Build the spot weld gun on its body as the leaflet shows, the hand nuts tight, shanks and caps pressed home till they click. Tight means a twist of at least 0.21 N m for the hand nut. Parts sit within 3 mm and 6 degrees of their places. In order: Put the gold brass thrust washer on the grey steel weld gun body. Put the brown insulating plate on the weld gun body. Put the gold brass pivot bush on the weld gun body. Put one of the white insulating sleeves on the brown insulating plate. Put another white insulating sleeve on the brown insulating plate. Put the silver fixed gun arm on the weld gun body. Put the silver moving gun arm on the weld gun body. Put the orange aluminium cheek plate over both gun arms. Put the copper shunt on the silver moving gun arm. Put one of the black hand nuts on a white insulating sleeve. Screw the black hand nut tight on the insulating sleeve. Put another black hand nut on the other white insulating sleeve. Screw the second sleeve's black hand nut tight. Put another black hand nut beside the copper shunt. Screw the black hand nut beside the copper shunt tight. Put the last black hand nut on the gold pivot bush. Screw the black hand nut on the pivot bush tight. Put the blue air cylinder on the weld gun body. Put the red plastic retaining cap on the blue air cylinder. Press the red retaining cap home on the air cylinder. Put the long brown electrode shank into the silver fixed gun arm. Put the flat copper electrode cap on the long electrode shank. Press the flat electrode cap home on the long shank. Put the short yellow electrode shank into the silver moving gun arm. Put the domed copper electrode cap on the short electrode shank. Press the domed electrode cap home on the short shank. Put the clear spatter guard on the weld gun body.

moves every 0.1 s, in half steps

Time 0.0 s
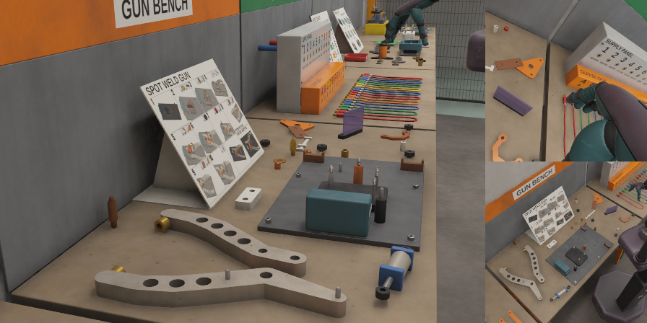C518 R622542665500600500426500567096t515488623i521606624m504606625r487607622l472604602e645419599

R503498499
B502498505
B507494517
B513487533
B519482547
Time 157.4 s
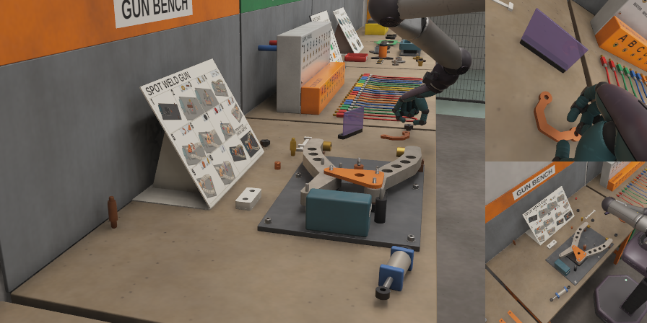C518 R628606658498600503432497573014t517526606i517568607m506544574r490540566l479539560e590513593

hold
hold
R503500499
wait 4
R502498496
hold
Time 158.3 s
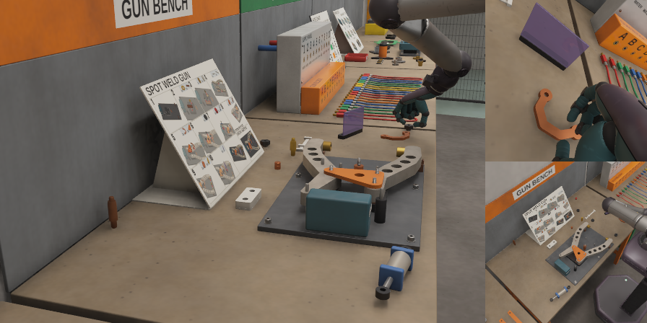C518 R628607659498600503432496573014t517526606i517568607m506544574r490540566l479539560e590514593

hold
hold
hold
R495512502
R489522504498502499500
R484530506
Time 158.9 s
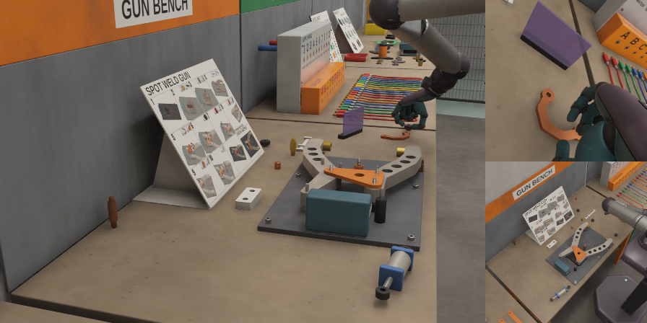C518 R627609659498600503432497573014t517526606i517568607m506544574r490540566l479539560e590514593

R484530506499502502500
R489530504
R495530502e503524497
R498532499500500500500
R501532498
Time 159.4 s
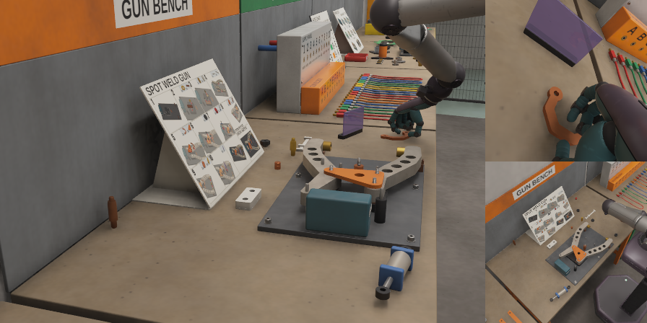C518 R625615660498600502433497574014t517526606i517568607m506544574r490540566l479539560e591518593

R501524498
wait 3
R500504500
R500506500t500500501
hold
hold
R500504500t500504501i500495500
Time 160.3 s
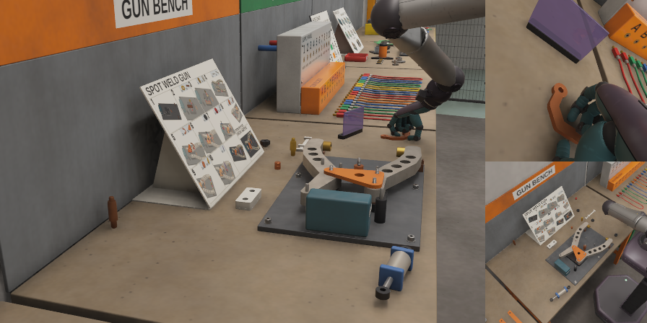C518 R625617660498600502433497574014t517527606i517568607m506544574r490540566l479539560e591520593

R500502500
hold
Ri501495500
Rt501502500
Rt501502500i501495500
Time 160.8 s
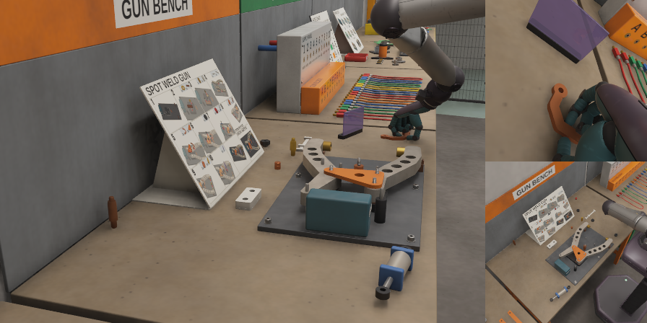C518 R625617660498600502433497574007t517530606i518561608m506544574r490540566l479539560e591519593

Rt501503500i500498500
R503502499t500504501i499501501
hold
Rt500502499i500497499m500500499
Rt501507496i502490495m500500497r500500498l500500498
Rt501512493i503485492r500500497l501500497
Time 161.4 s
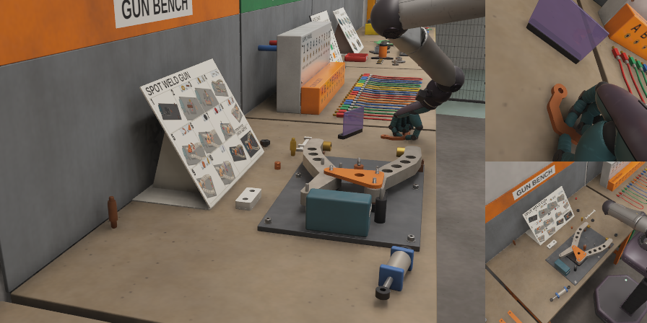C518 R625617660498600502432497574003t517534606i518559607m506544574r490540566l479539560e591520593

R503500499t502514493i503486492m500500497
R503492499t502515492i503485491m500500497r500500497l501501497
R503482499m500500497r500500497
R501460498i503484491m500500497l500500498
R496440494500496500500m500500497r500500497l500500498
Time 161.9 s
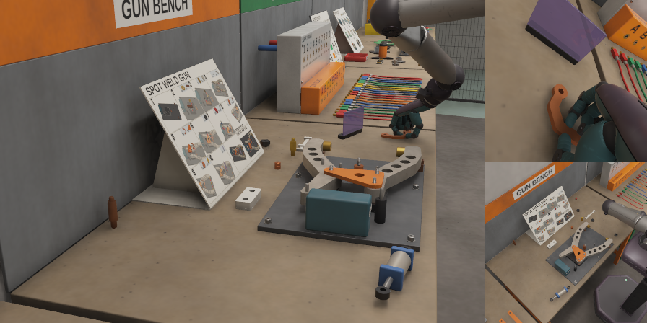C518 R625615660498600502432497574002t518534606i519558608m507544569r490540561l479540555e591518593

R487436479500484500500e485470480
R477446464500472500500m500500497r500501497l500501498
R467462451500462500500
R460474443499454502500m500500497l500501498
R456480437499450502500i502485489m500501498r500501499
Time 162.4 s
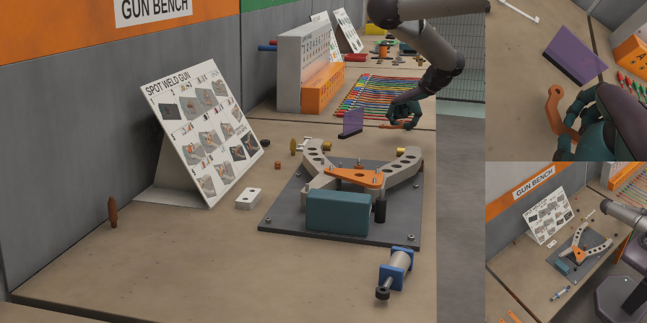C518 R620606653498600502420497560002t518534606i520558608m507544564r490541558l478541552e587514588

R454484436499448502500e484510456
R455484434500448500500
R455486434500448500500r499501499l500501499
R455484434500448500500
R454484436499448502500
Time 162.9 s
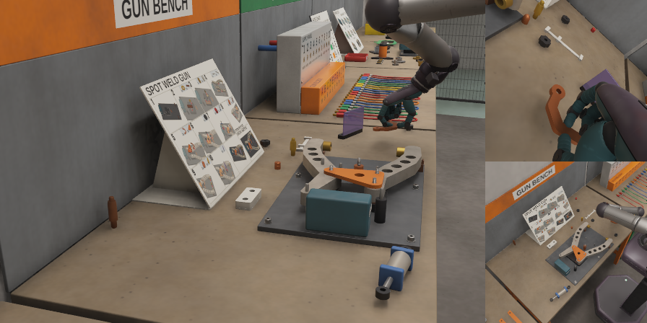C518 R612603641498600501405497531003t518534606i519558608m507545563r490542557l478542551e584515579

R454484436497448501500e488508449
R455486434497448501500
R455486434500448500500
R455484434500448500500
R456484437499448502500
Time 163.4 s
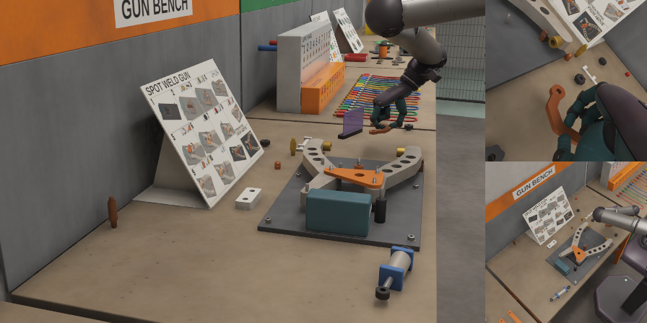C518 R601600627498600500400498492003t518534606i519558608m507545563r490542556l478542551e582516568

R454484436497448501500e495506443
R454484436497448501500e496508439
R455486434498448499500e495488447
R457484435500450500500e492460459
R456484437499450502500e490440469
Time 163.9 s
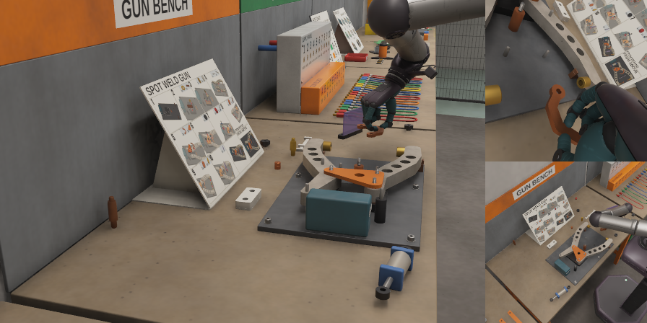C518 R592597614498600498410498457003t518534606i519558608m507545563r490542556l478542551e581515557

R454484436499448502500e493452462
R454484436500448500500e496454463
R454484436500448500500e497454457
R454484436500448500500e500462456
R456484437500448500500
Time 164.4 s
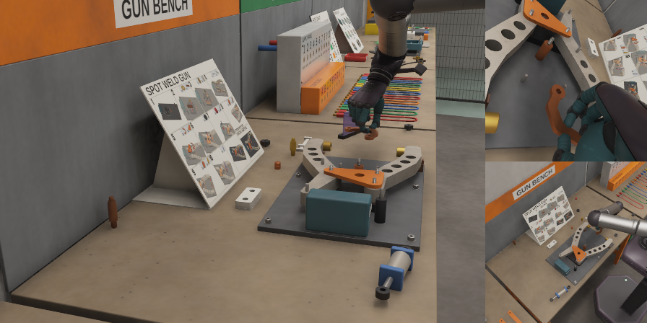C518 R583595602498600498428497431003t518534606i519558608m507545563r490542556l478542551e580505549

R454484436498448499500e503470453
R456482437498448499500e503462460
R454484436499448502500
R454484436499448502500
R456484437500448500500
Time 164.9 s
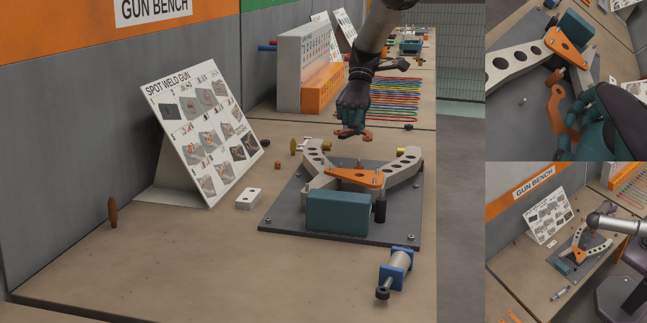C518 R574592589499600497458497409003t518534606i519558608m507545563r490542556l478542551e581499540

R456482437500448500500
R456482437500448500500e509470465
R454484436497450501500e508468471
R454486436497450501500e509480469
R457492439500450500500
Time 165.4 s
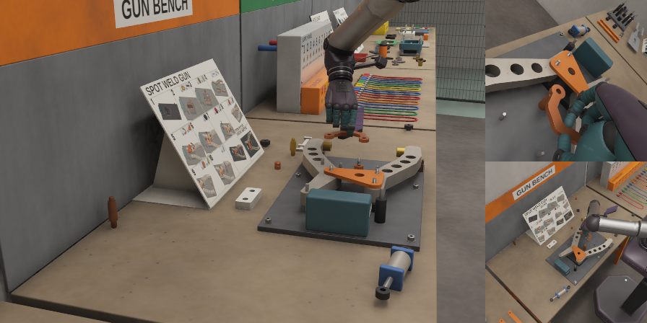C518 R563589575500600497496497400003t518534606i519558608m507545563r490542556l478542551e583495532

R460502443500454500500
R471522457500464500500
R482538472500478500500
R493536486
hold
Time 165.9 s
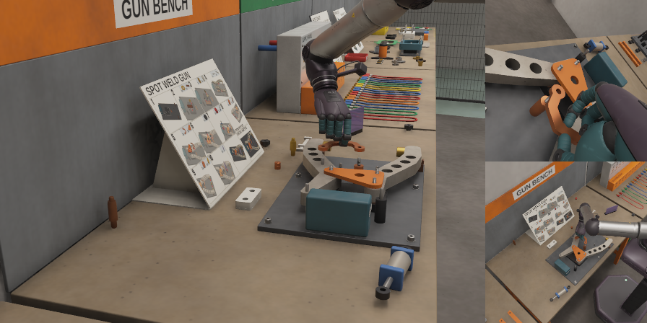C518 R557593566501600497519497402003t518534606i519558608m507545563r490542556l478542551e584499528

R501508498499498502500
R502500501
hold
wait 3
R503496503
hold
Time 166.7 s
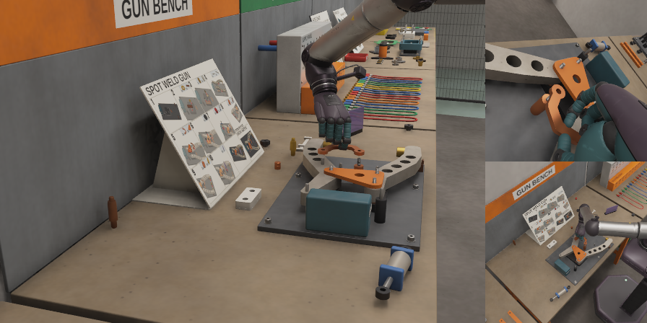C518 R557594566501600497520497402003t518534606i519558608m507545563r490542556l478542551e584500528

hold
R504502502498504499500
R506508501496508500500
R506510501496508500500
R504510500
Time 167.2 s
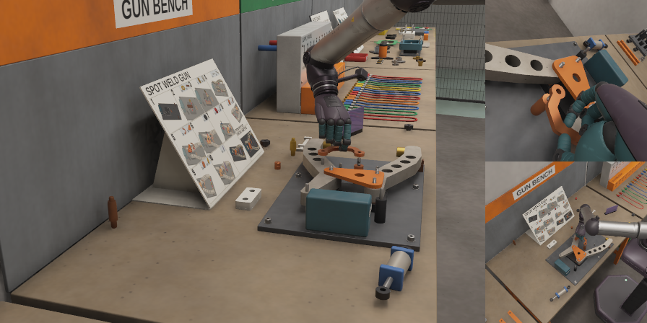C518 R558596566501600496516496401003t518534606i519558608m507545563r490542556l478542551e584500529

R504512500
R503516499
R504512502
hold
hold
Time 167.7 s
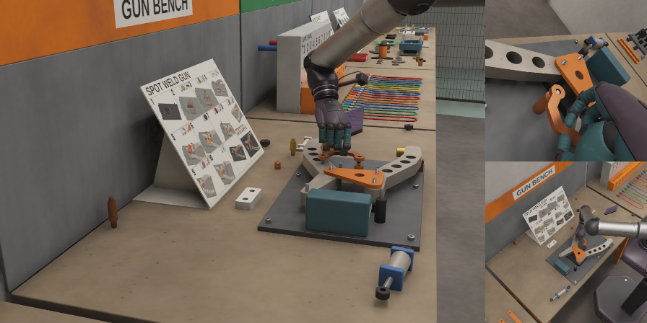C518 R558598566501600495516495401003t518534606i519558608m507545563r490542556l478542551e583501530

R502500501
hold
hold
R502506501
R502512501499502497500
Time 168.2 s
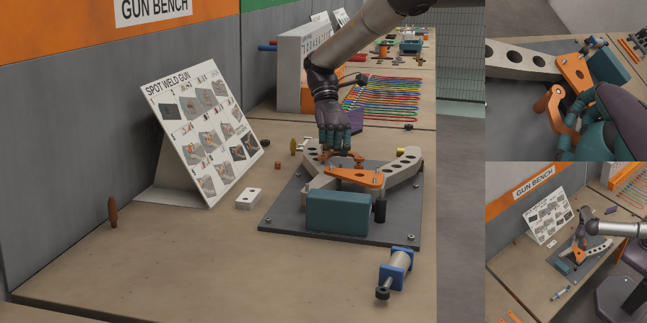C518 R558599566501600495516495401003t518534606i519558608m507545563r490542556l478542551e583502530

R502518501
R502516501
hold
R504504500
hold
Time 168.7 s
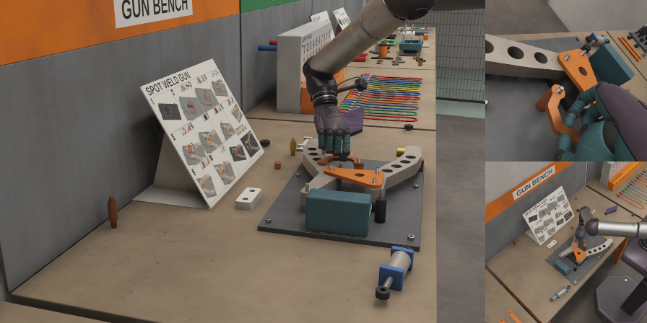C518 R558602566502600495515495401003t518534606i519558608m507545563r490542556l478542551e583504531

hold
hold
R502500501t501511495i502488492r500501500
Rt500504498i500495497
Rt500499500i500501500r500499500
Rt500496500i499504500r500499500
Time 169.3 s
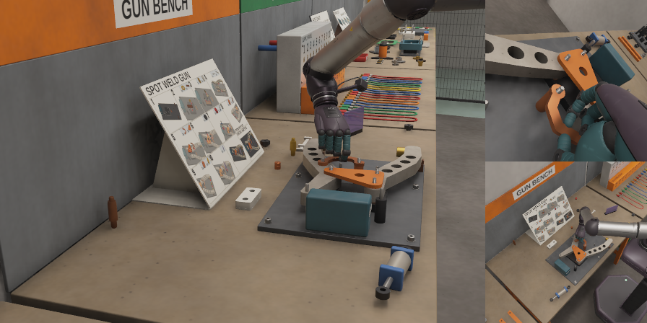C518 R558602566502600495515495401003t518534606i519558608m507545563r490543556l478542551e583504531

Rt500494500i500505500
Rt499492501i498510500m500499505r500499504l500498504
Rt499496500i498507500m500498507l501497504
R504498502m500498507r500499507l500499504
Rm500500506l501500502
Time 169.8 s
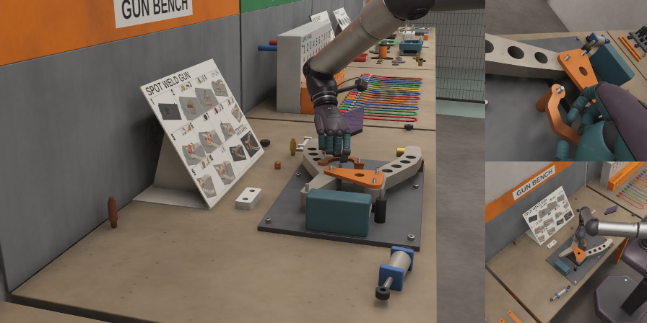C518 R558602566502600495515495401015t517526607i517568608m507543570r490541561l478540554e583504531

Rm500501504r500500504l500500502
Rm500501503r500500502
Rr500500502l500500502
hold
R502494501l501500502
R502488501
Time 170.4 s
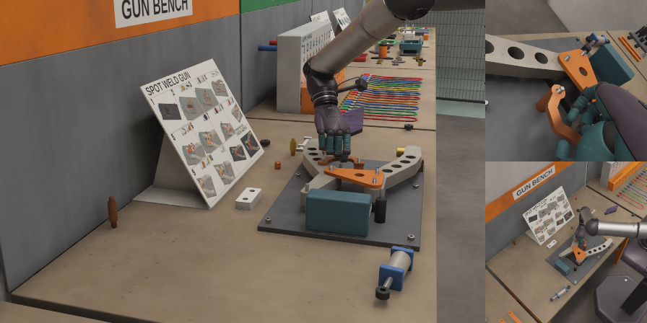C518 R558601566502600495515495401015t517526606i517568608m506543574r490540566l478540558e583504531

R502472501
R502460501l500500501
R502450501
R502448501l500499501e504476486
R504460502e501484487
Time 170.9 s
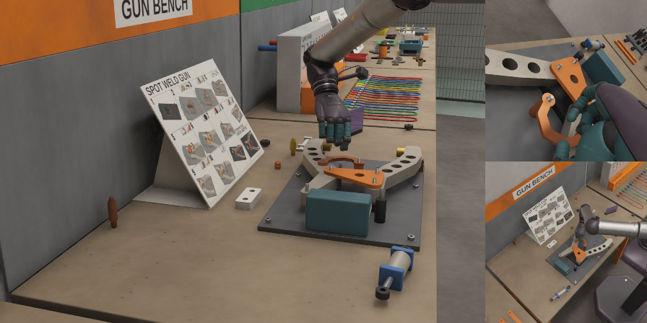C518 R558593566502600495515495401015t517526606i517568608m506543574r490540566l478539559e584499529

hold
hold
hold
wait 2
Rt501498504i500503505m499500504
Rt501488514i500515515m499502521
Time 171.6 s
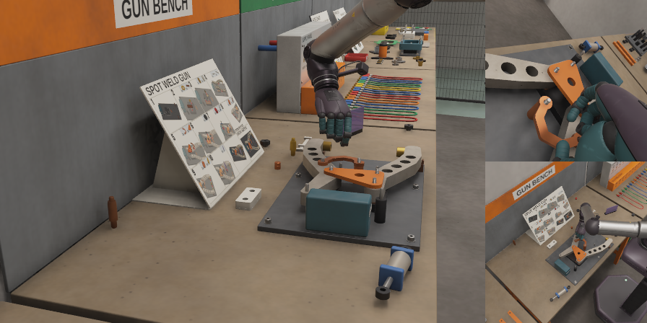C518 R558592566502600495515495401015t517526606i517568608m506543574r490540566l478539560e584498528

Rt500474517i502528516m498522542
Rt499468512i504531509m500555545
Rt500475504i505518502m501554529
Rt498487500i505506500m502537510
Rt498494499i503504500m501518500
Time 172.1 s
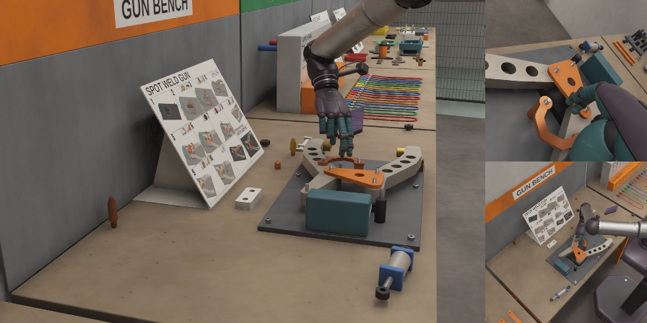C518 R558592566502600495515495401095t517490624i522602625m506598626r490540566l478539560e584498528

hold
Rt499502501i501502500m500501499
R505488504t499511501i500485501m500489500
R510470507t500511501
R524464519502504501500t500513501m500488500e499464508
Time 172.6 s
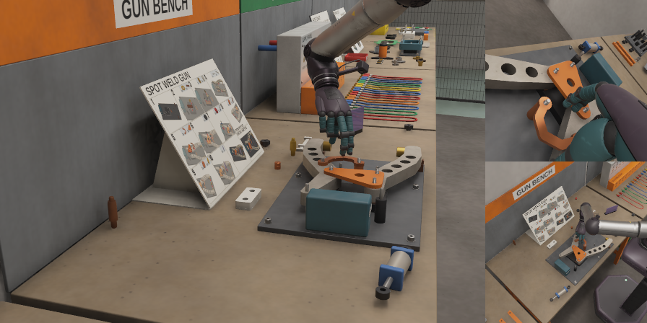C518 R558590566502600495515495401084t515495624i523592626m506596626r490540566l478539560e584497528

R544470535502510501500t500508500i500490499m500489499e496458518
R566486553502516501500i501489500m500488500e493466530
R587500571503520499500t500502498i501488500m500488500e490484543
R602508582503524499500t500509499i500495500m500489500e488500547
R610512588503526499500t500512500i500495500m500495500e486514562
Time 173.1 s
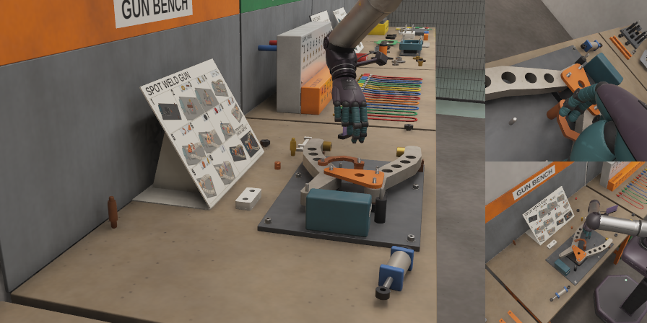C518 R568587575501600496506496400059t515505624i524578625m506580625r490540566l478539560e583491534

R614514589503526499500t500512500m500496500e485520568
R615514590503526499500t500502500i500496500e487530575
R615514592504526500500t500506499i499494499m500494499r500500498l501501498e489524589
R615516592504526502500t500501500i500499500m500499500r500500501l501500500e493506610
R613516591504526502500t501509499i500497499m500497499r500500499l500500499e498502619
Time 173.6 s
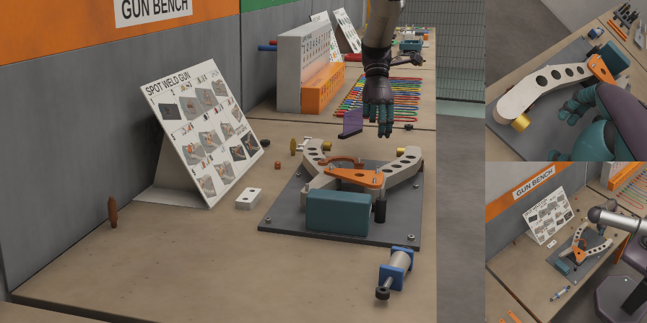C518 R593591595500600498486498401039t515518624i523572625m506572625r490540565l479539558e580495550

R614516589502526501500t500501501i500503501m500503501r500500501l500500501
R607518584503524499500m500502500
R595520572503522499500
R573530556503516499500t500499500i500501500
R549542537503510499500
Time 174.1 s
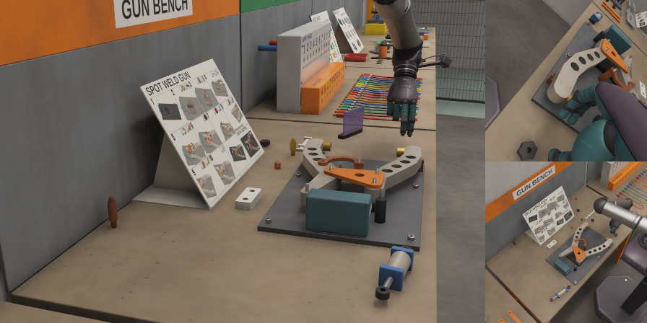C518 R612595611500600500470500405040t515519625i523575626m506575625r490540566l479539559e582499573

R528542521
hold
hold
hold
hold
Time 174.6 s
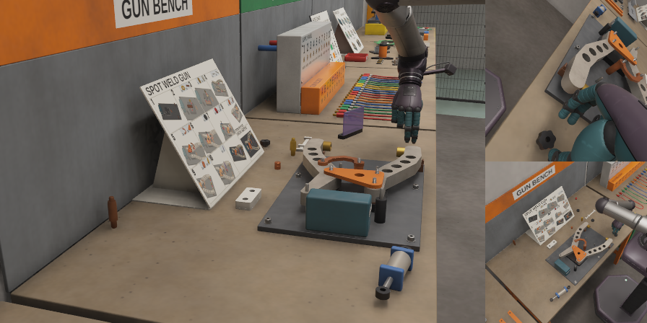C518 R616600614500600501468501405041t515519625i523575626m506575625r490540566l479539559e583503577

hold
hold
hold
R501500498
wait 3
R503504499499488502500e499512493
R503506499499476502500
R502510501500466500500
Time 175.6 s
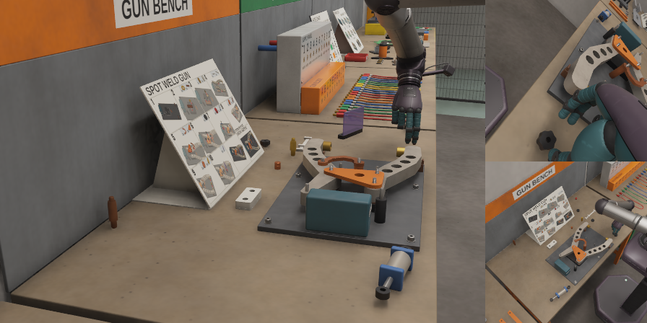C518 R616601614500600500475500403041t515519625i523575626m506575625r490540566l479539559e583504576

R502510501500462500500
R502512501500458500500
R503512499500458500500
R503512499500458500500
R503512499500458500500
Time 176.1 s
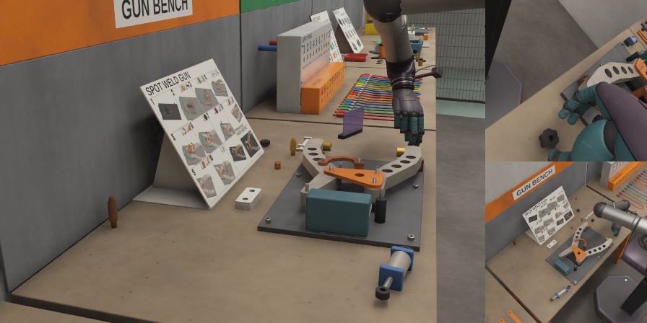C518 R616603614500600500504500400041t515519625i523575626m506575625r490540566l479539559e582508572

R502512501500460500500e499526473
R502512501500462500500
R502516501500472500500
R503522499
R502532501
